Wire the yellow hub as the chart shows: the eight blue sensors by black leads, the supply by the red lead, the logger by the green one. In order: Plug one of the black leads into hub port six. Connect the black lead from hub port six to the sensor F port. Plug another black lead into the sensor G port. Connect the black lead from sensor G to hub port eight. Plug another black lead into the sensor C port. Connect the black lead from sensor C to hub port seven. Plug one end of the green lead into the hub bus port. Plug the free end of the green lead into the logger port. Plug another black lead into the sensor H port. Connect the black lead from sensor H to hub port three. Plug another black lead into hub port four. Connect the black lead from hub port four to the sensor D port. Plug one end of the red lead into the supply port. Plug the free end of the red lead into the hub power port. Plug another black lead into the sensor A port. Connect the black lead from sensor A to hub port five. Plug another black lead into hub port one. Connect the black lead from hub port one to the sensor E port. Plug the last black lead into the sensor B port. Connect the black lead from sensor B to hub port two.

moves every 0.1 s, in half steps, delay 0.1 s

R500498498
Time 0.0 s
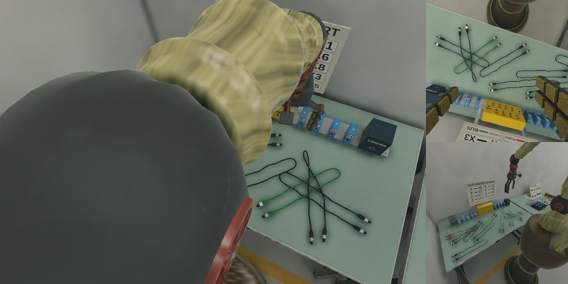C563 R527655338500600500401500510132e488530257

B502504495
B509513482
B517525464
B525536448
B531544438
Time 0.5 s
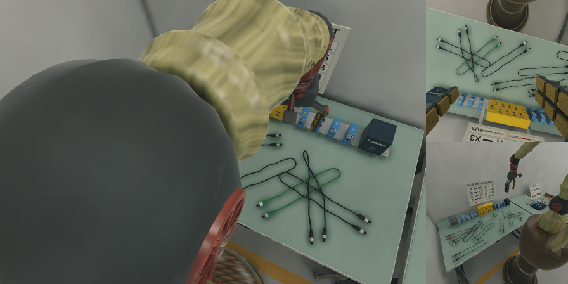C563 R529655339500600500401500517132e485530261

R492496502 B534548432
B534548432
B531544439
B525535451
B516524467
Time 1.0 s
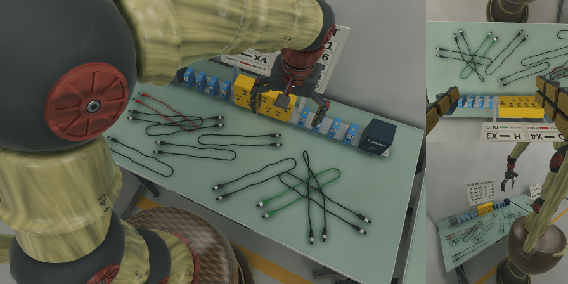C563 R532655346500600500408500539132e473530277

B507511484
hold
hold
hold
hold
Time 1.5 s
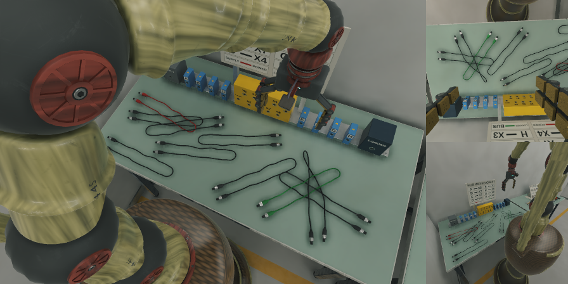C563 R534655344500600500410500543132e470529281

hold
hold
hold
hold
R500498496
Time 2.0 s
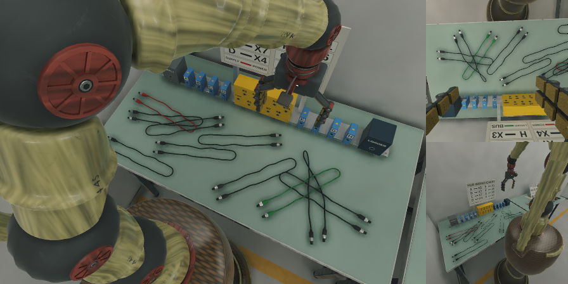C563 R534655346500600500410500543132e471530282

R499506498e506510508
R499520498e506524508
R499536498e506538506
R499546498e506546508
R498548496e506548508
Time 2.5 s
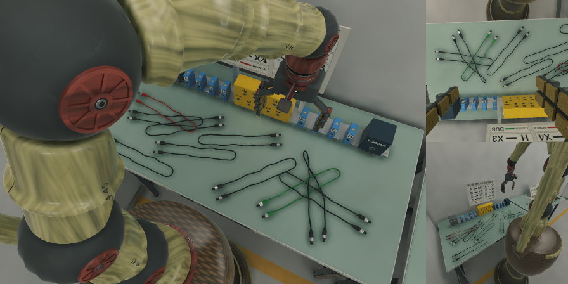C563 R534661346500600500410500543132e471534282

R498546496e506546506
R498542496e506546506
R499538498e503544505
R499538498e505544504
R499538498e505544504
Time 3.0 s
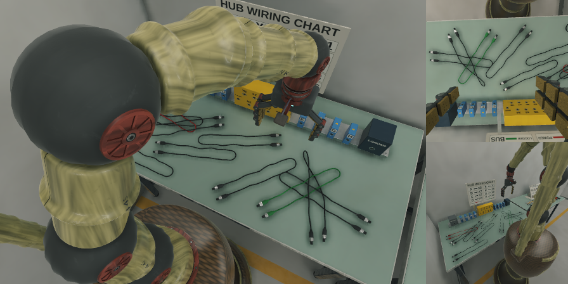C563 R534673346500600500410500543132e471545283

R499538498e505544504
R499538498e503544505
R499530498e501542502
R499518498e500534500
hold
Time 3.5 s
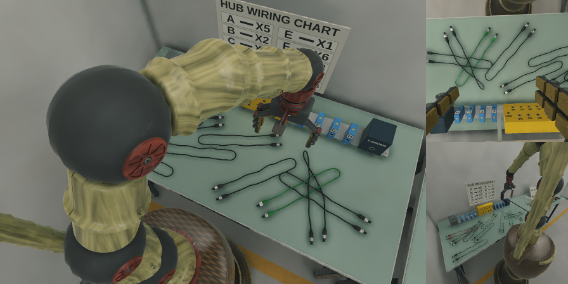C563 R534682346500600500410500543132e471556282

hold
hold
hold
hold
R500512509500506500460
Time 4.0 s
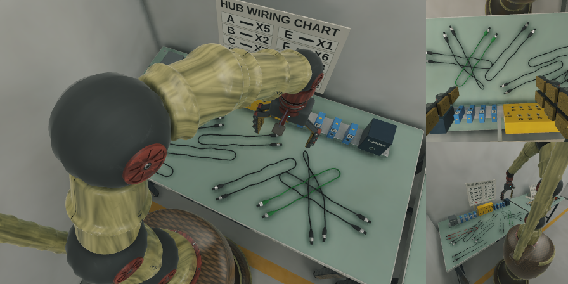C563 R534683346500600500410500543132e471558282

R505528522500514500460
R512554544500528500460
R517572561500540500500
R518588572500546500500
R519592574502548499460
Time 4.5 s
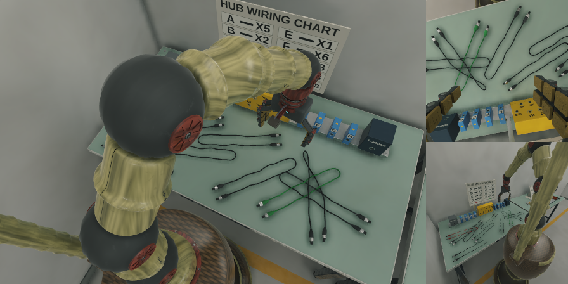C563 R536693354500600499419500559127e478562292

R519592574504550498460
R519590574504552498460
R519590574504552498460
R520592576504550498460
R519594574504550498460
